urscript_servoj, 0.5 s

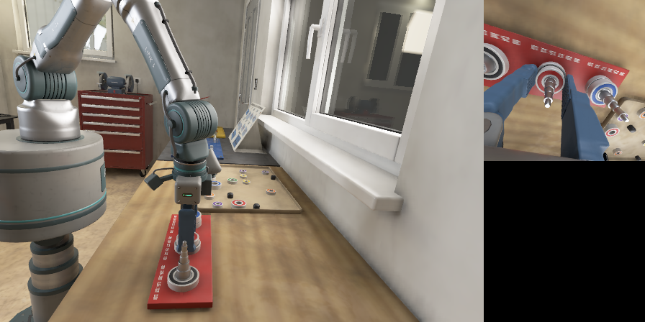R joints 64 48 95 7 40 -46, 300 -504 840, 4 9 -100, 39 91 10, 46. Torso joints 200. Base. Camera 116 -991 1156, 51 81 -27, 86 -51 9
servoj([1.1118, 0.8408, 1.6665, 0.1190, 0.6940, -0.7992])
rq_move(124)
set_torso([0.200])
set_base([0.000, 0.000, 0.0000])

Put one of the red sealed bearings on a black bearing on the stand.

servoj([1.1124, 0.8303, 1.6663, 0.1170, 0.7051, -0.7973])
rq_move(89)
set_base([0.000, 0.000, -0.0001])
